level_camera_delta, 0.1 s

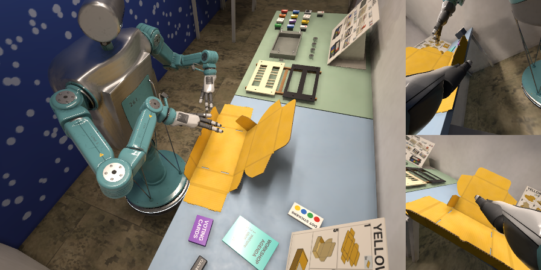R -97 697 643, 25 93 28, 93 -15 -33, 30, tips 56 104 74, 26 143 97, 5 153 102. L -60 799 923, -6 100 -7, -4 7 100, 30, tips 56 -104 75, 26 -143 97, 5 -154 102. Base. Camera 1590, -8 75 65, 99 11 0

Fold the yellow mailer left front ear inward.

R500500500500500500502t510493504i499495505m500498502 L500500500500500500499t500500500i500500500m500500500 B500500500
